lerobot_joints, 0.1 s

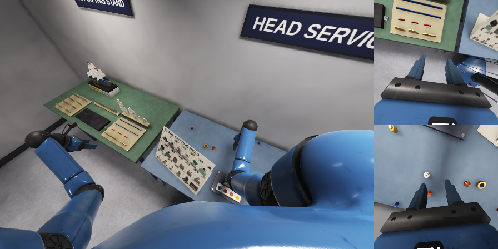R joints 37 11 90 -3 -108 -22, 393 -462 944, -12 3 -99, 26 96 0, 45. L joints 35 29 88 26 -108 112, 565 445 1096, 32 -28 -90, -68 -74 -1, 51. Torso joints 827. Base. Camera 102 -17 1745, 58 -14 -80, -24 -97 0
{"right_j1.pos": 36.7, "right_j2.pos": 11.0, "right_j3.pos": 89.8, "right_j4.pos": -2.9, "right_j5.pos": -107.5, "right_j6.pos": -22.1, "right_grip.pos": 48, "left_j1.pos": 35.2, "left_j2.pos": 28.5, "left_j3.pos": 87.7, "left_j4.pos": 26.0, "left_j5.pos": -108.4, "left_j6.pos": 112.2, "left_grip.pos": 54, "t1.pos": 827.5, "forward.pos": 0.0, "left.pos": 0.0, "turn_left.pos": 0.0}

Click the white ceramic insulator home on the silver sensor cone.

{"right_j1.pos": 34.9, "right_j2.pos": 13.9, "right_j3.pos": 81.6, "right_j4.pos": -9.2, "right_j5.pos": -107.1, "right_j6.pos": -37.5, "right_grip.pos": 48, "left_j1.pos": 35.3, "left_j2.pos": 28.5, "left_j3.pos": 87.7, "left_j4.pos": 26.0, "left_j5.pos": -108.3, "left_j6.pos": 112.2, "left_grip.pos": 54, "t1.pos": 827.5, "forward.pos": 0.0, "left.pos": 0.0, "turn_left.pos": 0.0}
